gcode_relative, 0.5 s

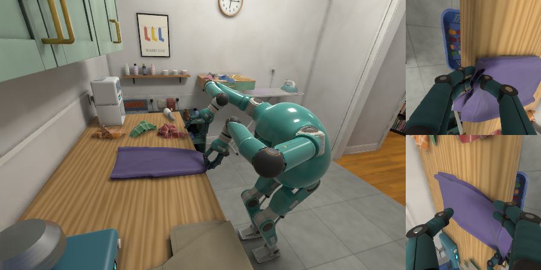R 515 -129 1001, 67 -1 -74, -74 1 -67, 72, tips 0 -45 146, 12 44 147, -12 44 147. L 480 71 905, 47 0 -88, 88 -1 47, 0, tips 0 10 146, 12 -5 148, -12 -4 147. Base. Camera 709 772 1433, -24 -86 -44, -97 26 3

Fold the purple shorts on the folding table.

T1 G91 G1 X0.0 Y0.0 Z0.0 A0.0 B0.0 C0.0 S72.7
T2 G91 G1 X28.5 Y4.2 Z0.0
M100 (base) -29.7 -3.0 -0.1
